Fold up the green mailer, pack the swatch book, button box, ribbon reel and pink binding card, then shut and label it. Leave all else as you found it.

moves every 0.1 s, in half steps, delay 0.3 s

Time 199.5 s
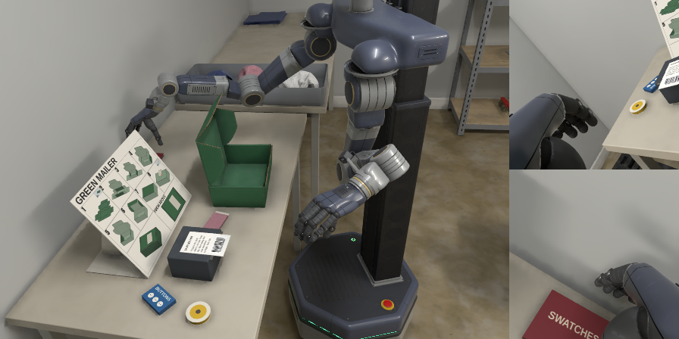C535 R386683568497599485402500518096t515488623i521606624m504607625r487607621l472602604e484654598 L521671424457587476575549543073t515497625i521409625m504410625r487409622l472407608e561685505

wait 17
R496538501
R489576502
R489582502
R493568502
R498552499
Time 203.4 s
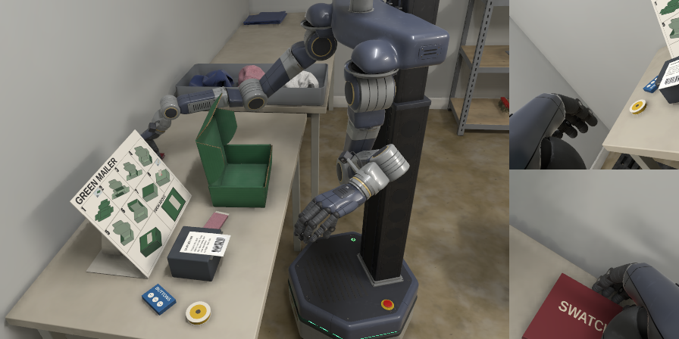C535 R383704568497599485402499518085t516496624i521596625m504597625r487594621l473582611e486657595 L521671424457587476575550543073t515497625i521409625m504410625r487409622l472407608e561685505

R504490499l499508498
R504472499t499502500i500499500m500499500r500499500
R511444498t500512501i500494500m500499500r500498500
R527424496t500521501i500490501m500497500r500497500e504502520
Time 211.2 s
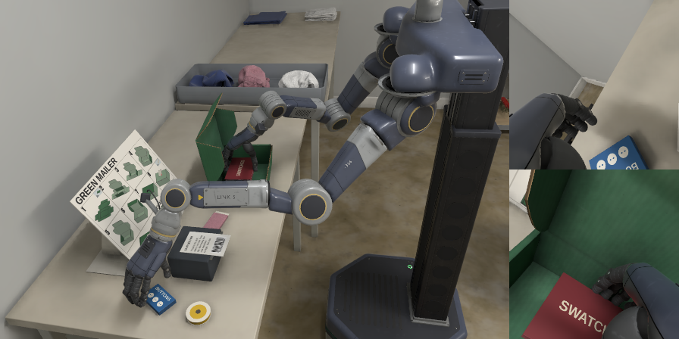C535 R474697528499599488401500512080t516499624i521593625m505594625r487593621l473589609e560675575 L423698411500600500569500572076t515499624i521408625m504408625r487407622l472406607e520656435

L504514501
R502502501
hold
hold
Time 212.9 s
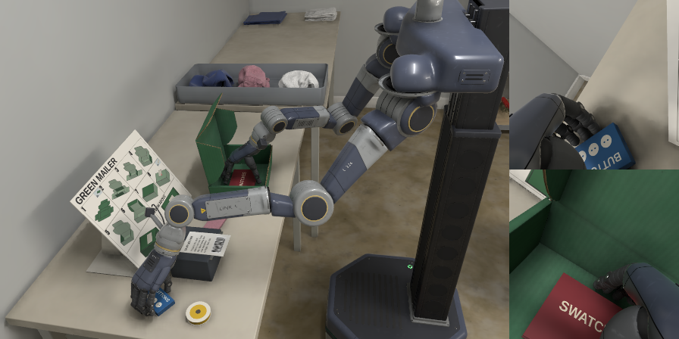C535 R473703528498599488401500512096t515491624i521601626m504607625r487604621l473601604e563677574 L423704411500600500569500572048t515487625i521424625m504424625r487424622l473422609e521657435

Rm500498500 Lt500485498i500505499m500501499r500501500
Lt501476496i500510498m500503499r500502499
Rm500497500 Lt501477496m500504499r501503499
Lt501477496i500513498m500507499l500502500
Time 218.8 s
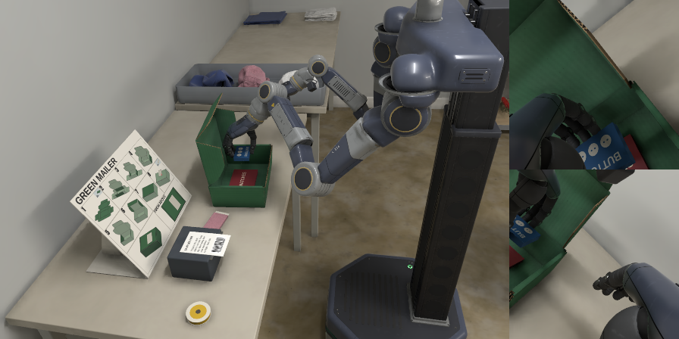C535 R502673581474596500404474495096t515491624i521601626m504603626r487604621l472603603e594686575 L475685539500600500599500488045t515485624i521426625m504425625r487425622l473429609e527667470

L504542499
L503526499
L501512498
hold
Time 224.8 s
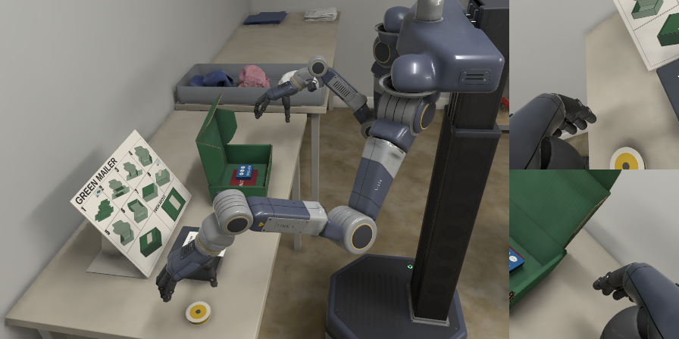C535 R502673580474596500404474495096t515491624i521601626m504603626r487604621l472603603e594686575 L450683401500600500600500509084t515503625i521404626m504404625r488403622l472404607e541668422

L502534501499500497500
L501570498
L500580500501500498500
L501570503
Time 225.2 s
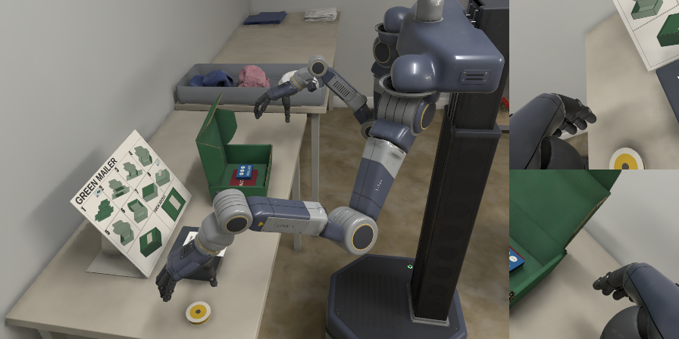C535 R502673580474596500404474495096t515491624i521601626m504603626r487604621l472603603e594686575 L450686401500600500600500509084t515503625i521404626m504404625r488403622l472404607e542668422

L504554501
L504538499
L504518499
hold
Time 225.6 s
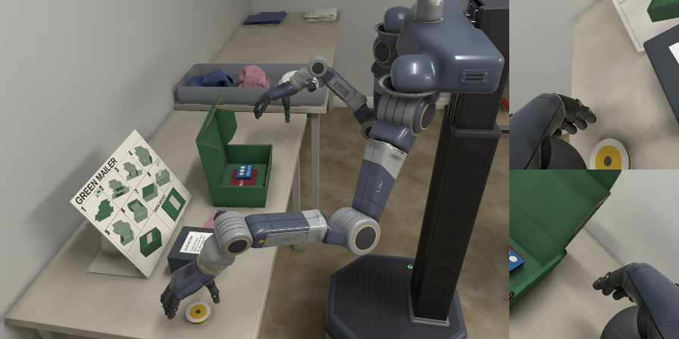C535 R502673580474596500404474495096t515491624i521601626m504603626r487604621l472603603e594686575 L450702401501600500600499509084t515503625i521404626m504404625r488403622l472404607e545672426

L502498501
hold
Lt500497500i500503500m500504500r500504500l500504502
Lt500496500i500504500m500505500l500505502
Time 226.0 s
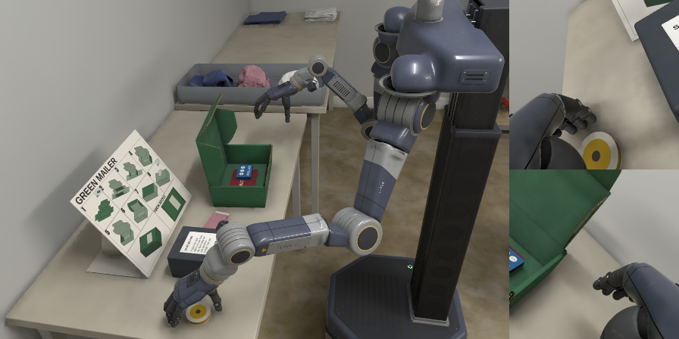C535 R502673580474596500404474495096t515491624i521601626m504603626r487604621l472603603e594686575 L450704401501600500600499509083t515503625i521404626m504404625r488403622l472404607e546673426

Lt500496500i500504500m500505500r500504500l500505502
Lt499496500i500504500m500505500r500505500l500505501
Lt499496500i500504500m500505500l500504500
Lt500496500i500504500m500505500r500505500l500504500
Lt500496500i500504500m500505500r500505500l500504500
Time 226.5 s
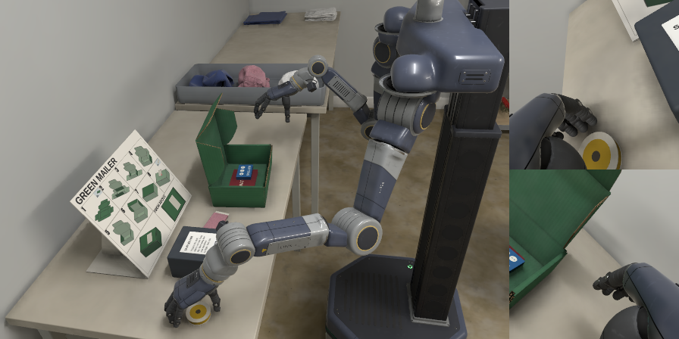C535 R502673580474596500404474495096t515491624i521601626m504603626r487604621l472603603e594686575 L450704401501600500600499509073t515498625i521409626m504410625r488409622l473411609e546673426

Lt500497500i500504500m500505500r500505500l500505500
Lt500496500i500504500m500505500r500505500l500504500
Lt500496500i500504500m500505500r500505500l500504500
Lt500496500i500504500m500505500r500505500l500504500
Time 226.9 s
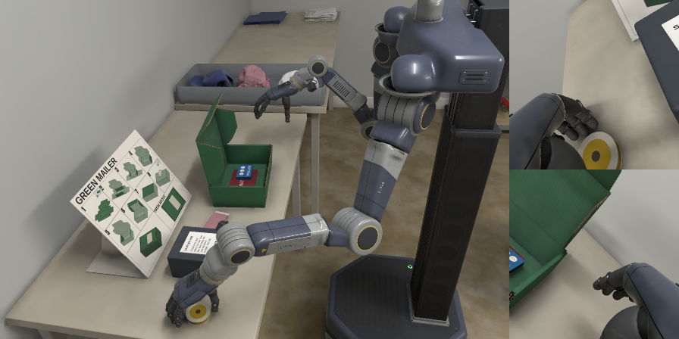C535 R502673580474596500404474495096t515491624i521601626m504603626r487604621l472603603e594686575 L450704401501600500600499509063t515493625i521414626m504417625r488415622l473418609e546673426

Lt500496500i500505500m500505500r500505500l500504500
Lt500501500i500505500m501500500r500505500l500504500
Li500505500m500499500r499505500l500504500
Li500505500r499505500l500504500
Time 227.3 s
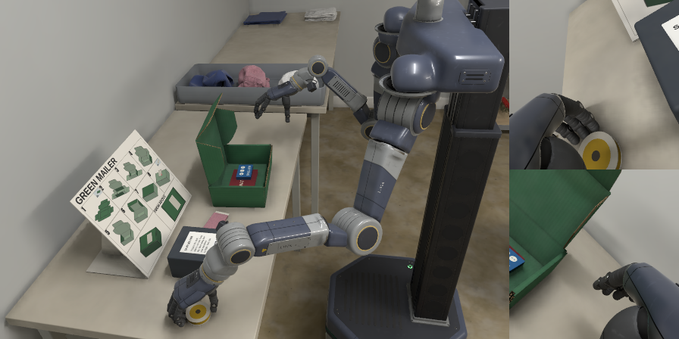C535 R502673580474596500404474495096t515491624i521601626m504603626r487604621l472603603e594686575 L450704401501600500600499509054t515490625i521421626m504421626r488422622l473424609e546673426

Lt500495500i500502500m500502500r500502500l499500500
Lt501485499i500505499m500504499l500498500
L502494501t501477497i500509498m500506498l500498500
L503478503t501478497i500511498m500506498
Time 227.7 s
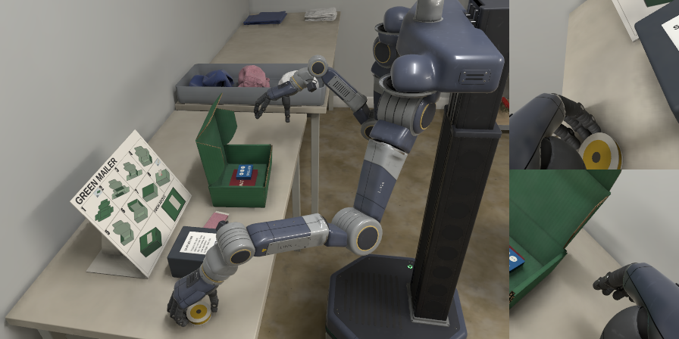C535 R502673580474596500404474495096t515491624i521601626m504603626r487604621l472603603e594686575 L450704401501600500600499509055t515492625i521424626m504421626r487427622l473427609e546673426

L505458504t501477497i500514498m500510499r500503500l500503500
L504430501i499515498
L504408506m501510498
L513412525
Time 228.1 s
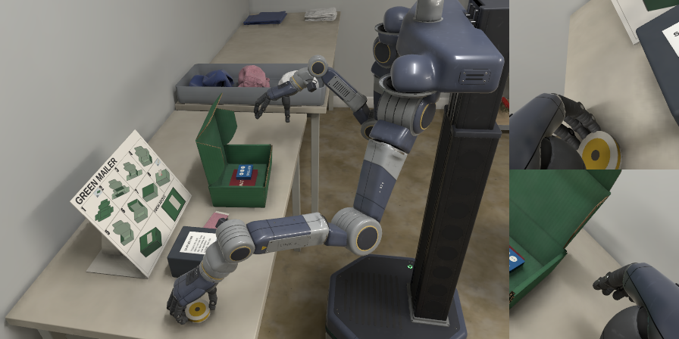C535 R502673580474596500404474495096t515491624i521601626m504603626r487604621l472603603e594686575 L450700401501600500600499509051t515488624i521423625m504421625r488428622l473426609e545672426

L525428546501502498500e496494494
L532444561501504498500e504502501
L536456569500504500500
L539464579500504500500
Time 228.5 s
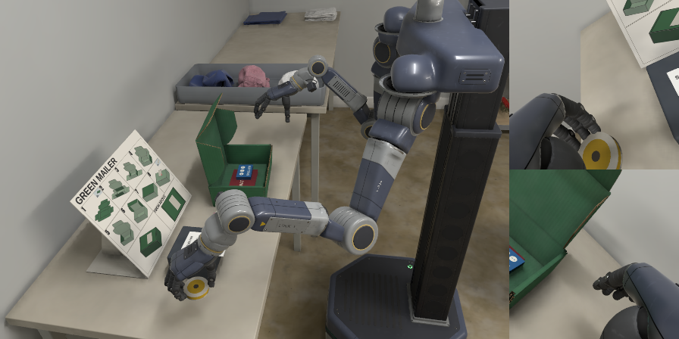C535 R502673580474596500404474495096t515491624i521601626m504603626r487604621l472603603e594686575 L453682407501600500600499508051t515489625i521424626m504422626r488429622l473428609e543669423

L542468582501504498500
L543470586501506498500
L541472590
L541474592501504498500
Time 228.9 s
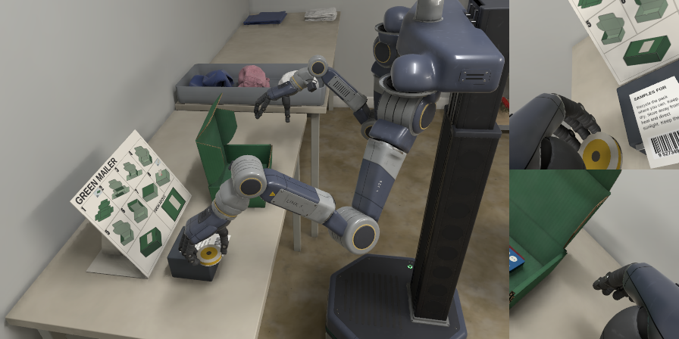C535 R502673580474596500404474495096t515491624i521601626m504603626r487604621l472603603e594686575 L461673423501600500600499505051t515489625i521424626m504422626r488429622l473428609e544672427

L540476594501506498500
L542490594500506500500e499508521
L542504594500504500500
L545512591501504498500
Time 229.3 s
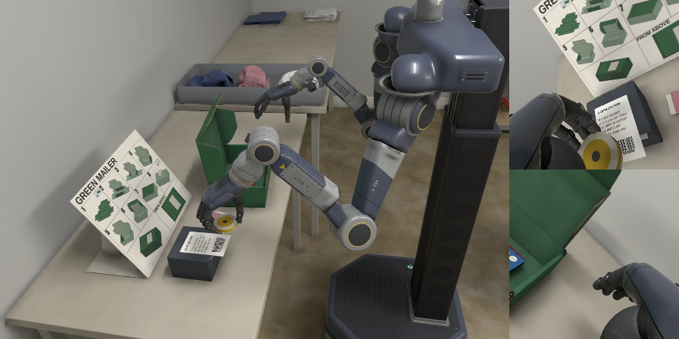C535 R502673580474596500404474495096t515491624i521601626m504603626r487604621l472603603e594686575 L470667443501600499600499502051t515489625i521424626m504422626r488429622l473428609e544674432

L545516591501506498500
L545518591500506500500
L543516592500504500500
L540514596501504498500
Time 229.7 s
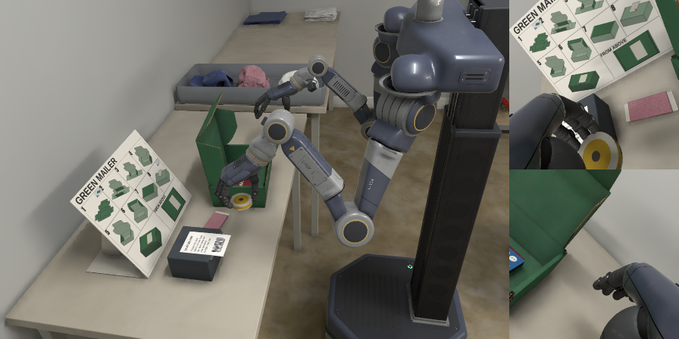C535 R502673580474596500404474495096t515491624i521601626m504603626r487604621l472603603e594686575 L479670464502600499600498498051t515489625i521424626m504422626r488429622l473428609e546678439

L533514597501506498500e490500524
L522512596502506501500e478494522
L510510596502506501500
L497510596
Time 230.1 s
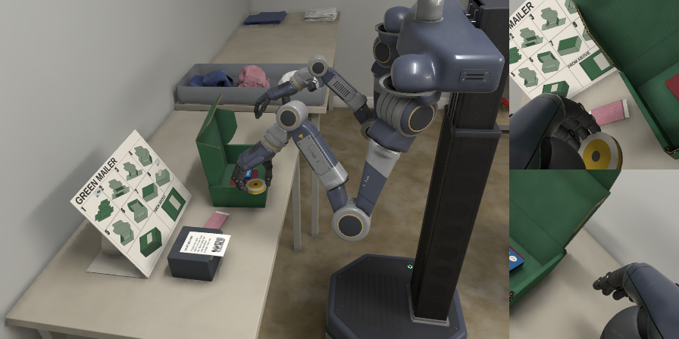C535 R502673581474596500404474495096t515491624i521601626m504603626r487604621l472603603e594686575 L488674488502600499600498494051t515489625i521424626m504422626r488429622l473428609e547680446

L486508597500504500500
L473510588500506500500
L458516575
L442526552502502501500
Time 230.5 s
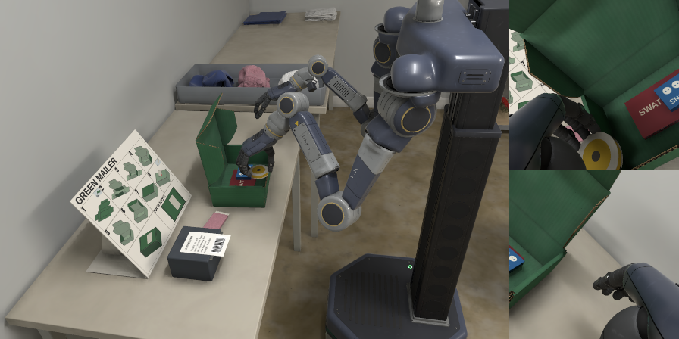C535 R502673581474596500404474495096t515491624i521601626m504603626r487604621l472603603e594686575 L487676507502600499600498491051t515489625i521424626m504422626r488429622l473428609e538676453

L437536531
L456554517e501500496
L480568508
L494568500
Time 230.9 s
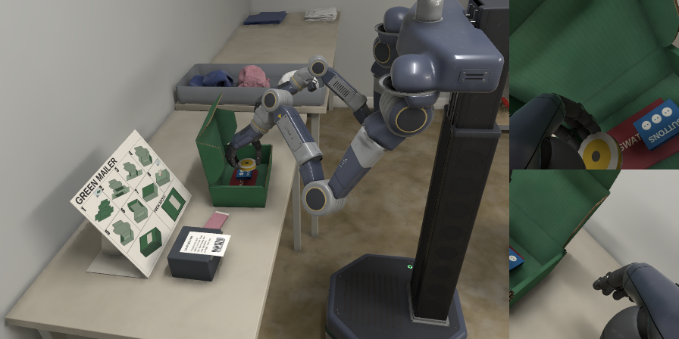C535 R502674581474596500404474495096t515491624i521601626m504603626r487604621l472603603e594686575 L475682520502600499599498489051t515489625i521424626m504422626r488430622l473428609e531672459

L499558496
L500544494
L501528496
L503514497
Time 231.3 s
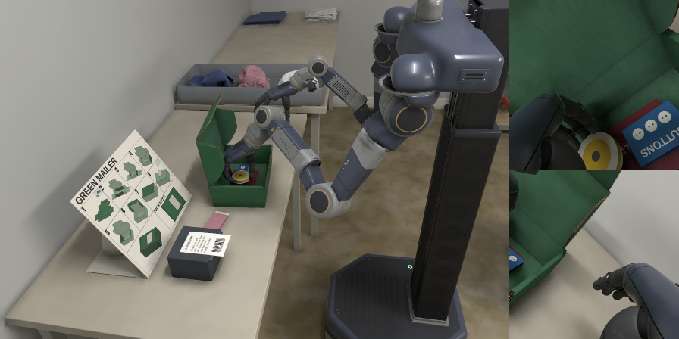C535 R502673581474596500404474495096t515491624i521601626m504603626r487604621l472603603e594686575 L472696522502600499599498489051t515489625i521424626m504422626r488430622l473428609e536675457

hold
hold
hold
hold
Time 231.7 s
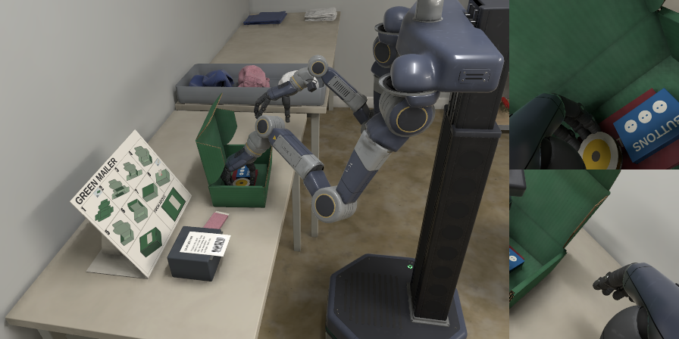C535 R502673581474596500404474495096t515491624i521601626m504603626r487604621l472603603e594686575 L473700521502600499599498489051t515489625i521424626m504422626r488430622l473428609e538677457

hold
L501498498
hold
hold
L501498498
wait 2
Lt501488499i500507499m500504499
Lt500501500i500501500m500501500
L503500499t500501500i500498500m500499500r500498500l500498500
Lt500502500i500497500m500497500r500497500l500497500
Lt500502500i500496500m500496500r500495500l500495500
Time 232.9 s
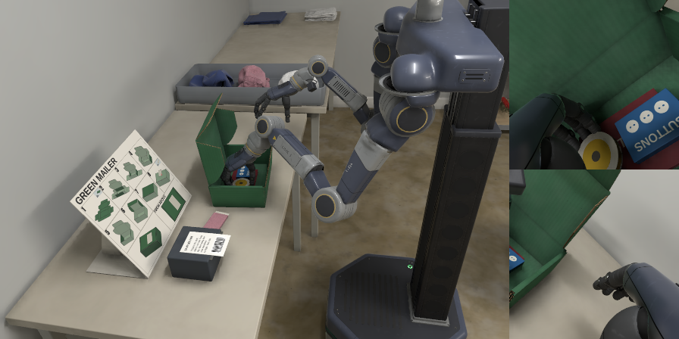C535 R502673581474596500404474495096t515491624i521601626m504603626r487604621l472603603e594686575 L472700521502600499599498489052t515490625i521423626m504422626r488430622l473428609e538677457

Lt500506500i500491500m500492500r500488500l500488500
Lt500513500i500484500m500485500r500477500l500481498
Lt500510500i500486500m500487500l500484497
Lt500505499
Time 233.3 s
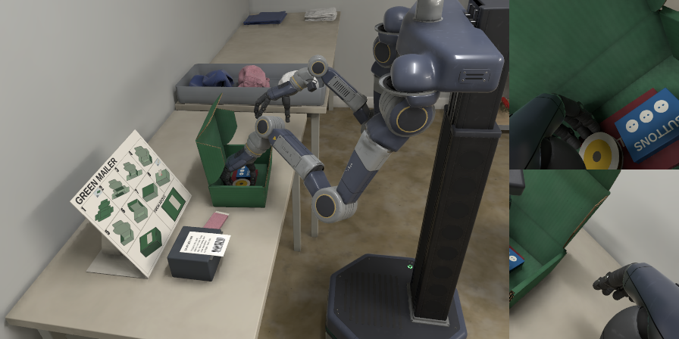C535 R502673581474596500404474495096t515491624i521601626m504603626r487604621l472603603e594686575 L472700521502600499599498489066t515496625i521415626m504414626r488419622l473417610e538677457

Ll500496498
L501474498l500498499
L499434497
L506410496l500501501
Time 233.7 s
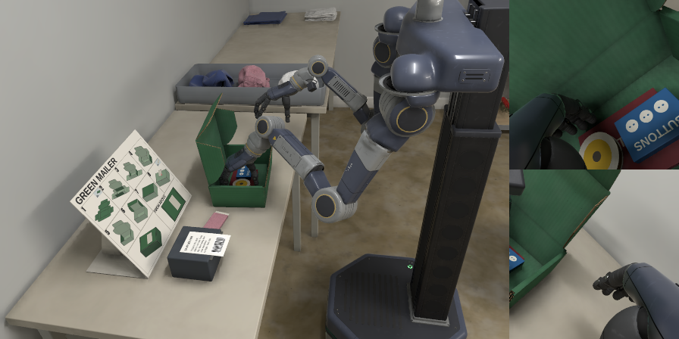C535 R502673581474596500404474495096t515491624i521601626m504603626r487604621l472603603e594686575 L473700521502600499599498489084t515503624i521404626m504404626r488404622l473404606e538677457

L519414494t500499500e465476505
L539432486l500499500
L560454472
L565472450
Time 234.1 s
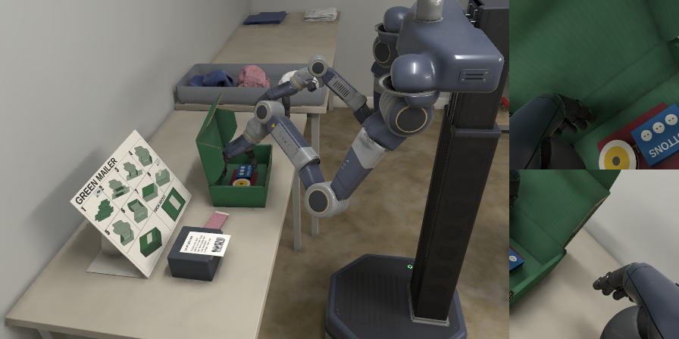C535 R502674581474596500404474495096t515491624i521601626m504603626r487604621l472603603e594686575 L474684520501600500599499489084t515503624i521404626m504404626r488404622l473404607e532672458

L551486429
L533494414
L516496408
L500498413500504500500
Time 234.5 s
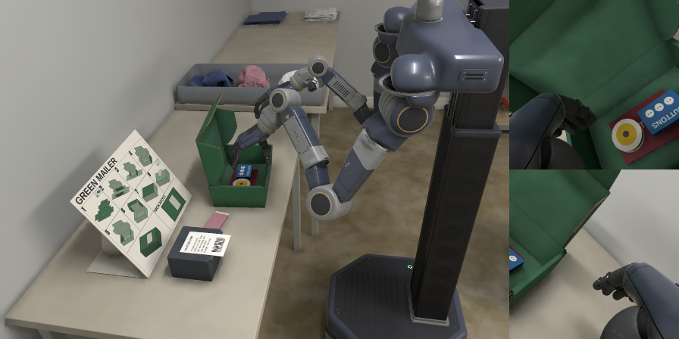C535 R502673581474596500404474495096t515491624i521601626m504603626r487604621l472603603e594686575 L486676510501600500599499489083t515502624i521404626m504404626r488404622l473403606e537676454

L482502428500508500500e526506467
L458508444498510499500
L432516458498514499500
L416522467500518500500
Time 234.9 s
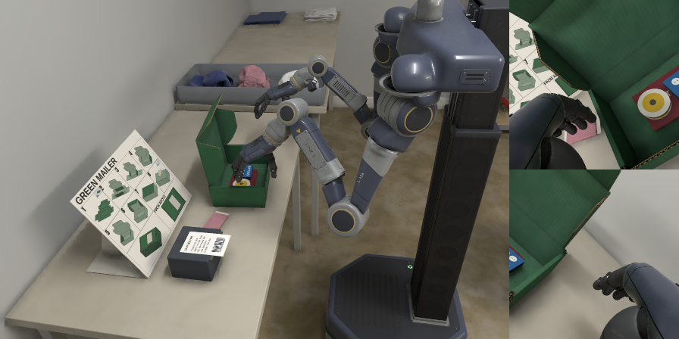C535 R502673581474596500404474495096t515491624i521601626m504603626r487604621l472603603e594686575 L486676492501600500599499486083t515502624i521404626m504404626r488404622l473403606e547680446

L410520474500518500500
L409516476499518502500
L407516475501520503500
L429512480501514503500
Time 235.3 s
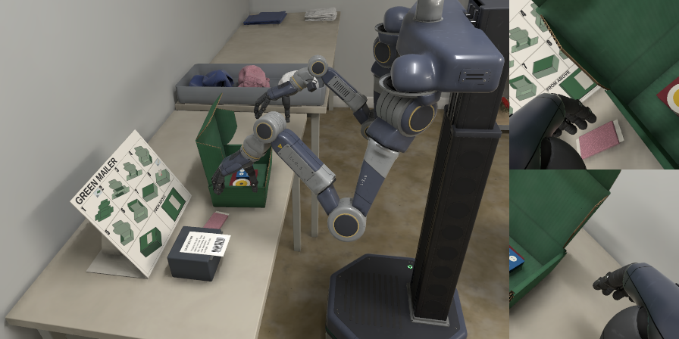C535 R502674581474596500404474495096t515491624i521601626m504603626r487604621l472603603e594686575 L468680484502600499596498474083t515502624i521404626m504404626r488404622l473403606e542677442

L467506491
L496500501499502502500
L504498501
hold
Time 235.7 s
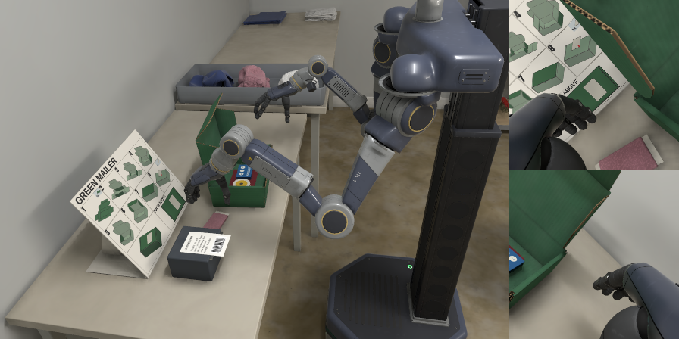C535 R502674580474596500404474495096t515491624i521601626m504603626r487604621l472603603e594686575 L453683479502600499593498464083t515502624i521404626m504404626r488404622l473403606e535672439

L502520501t500496500i500503499m500504499r500504500l500503501
L500554500
L501574498500502500500i500503500m500503500
L500574500
